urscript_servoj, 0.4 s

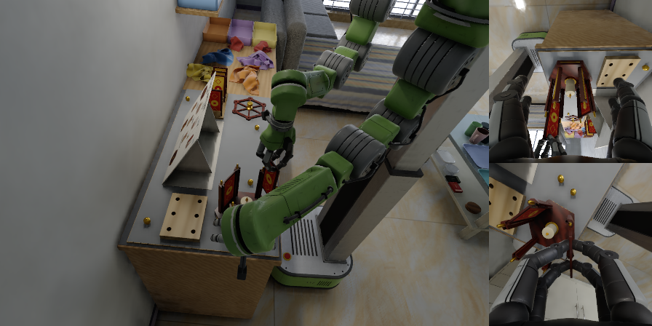R joints -55 6 73 30 125 142 -28, 360 202 1070, -1 -1 -100, -89 -47 1, 0, tips 19 -5 145, 18 7 146, -18 7 145, -18 -6 145. L joints 42 2 76 20 132 156 -108, 435 420 1035, -3 -42 -91, 100 -8 0, 126, tips 18 74 147, 18 -74 147, -18 -74 147, -18 74 147. Torso joints 834. Base. Camera 475 736 1645, -4 -68 -74, -100 -3 8
servoj([-0.9574, 0.0972, 1.2791, 0.5303, 2.1816, 2.4750, -0.4900]) # right
rq_move(255) # right
set_thumb([0.019, -0.005, 0.145]) # right
set_index([0.018, 0.007, 0.146]) # right
set_middle([-0.018, 0.007, 0.145]) # right
set_ring([-0.018, -0.006, 0.145]) # right
servoj([0.7364, 0.0409, 1.3278, 0.3528, 2.3021, 2.7252, -1.8855]) # left
rq_move(0) # left
set_thumb([0.018, 0.074, 0.147]) # left
set_index([0.018, -0.074, 0.147]) # left
set_middle([-0.018, -0.074, 0.147]) # left
set_ring([-0.018, 0.074, 0.147]) # left
set_torso([0.834])
set_base([0.000, 0.000, 0.0000])

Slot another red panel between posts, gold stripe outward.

servoj([-0.9583, 0.0931, 1.2459, 0.5537, 2.2028, 2.4467, -0.4674]) # right
set_thumb([0.019, 0.024, 0.125]) # right
set_index([0.018, -0.035, 0.111]) # right
set_middle([-0.018, -0.034, 0.113]) # right
set_ring([-0.018, 0.035, 0.112]) # right
set_base([0.000, 0.000, 0.0001])
